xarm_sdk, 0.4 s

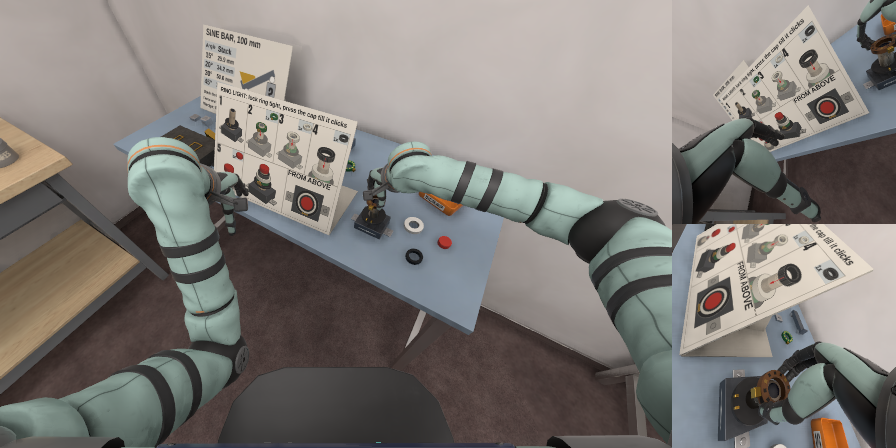R 549 -102 973, 0 0 -100, 98 22 0, 41, tips 14 11 104, 18 65 105, 3 65 106. L 432 193 1064, 0 0 -100, -100 0 0, 81, tips 13 10 103, 18 -89 104, 3 -90 105. Base. Head 0 50. Camera 92 -1 1462, 61 0 -79, 0 -100 0
right.set_servo_cartesian([548.8, -102.2, 973.2, 179.9, 0.1, 102.7])
right.set_gripper_position(431)
right.move_thumb(13.9, 11.3, 104.4)
right.move_index(17.7, 65.0, 105.2)
right.move_middle(3.1, 64.5, 105.6)
left.set_servo_cartesian([432.3, 192.9, 1064.1, 179.8, 0.0, -90.0])
left.set_gripper_position(850)
left.move_thumb(12.7, 10.3, 103.3)
left.move_index(17.8, -89.0, 104.3)
left.move_middle(3.4, -89.5, 105.2)
base.move(0.0, 0.0, 0.0)
head.move(-0.1, 50.0)

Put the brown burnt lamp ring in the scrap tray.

right.set_servo_cartesian([547.9, -101.6, 980.6, 179.9, 0.2, 102.7])
right.set_gripper_position(276)
right.move_thumb(14.2, 23.2, 103.4)
right.move_index(16.7, 56.9, 104.2)
right.move_middle(4.1, 59.4, 104.6)
left.set_servo_cartesian([432.1, 193.1, 1064.1, 179.9, 0.0, -90.0])
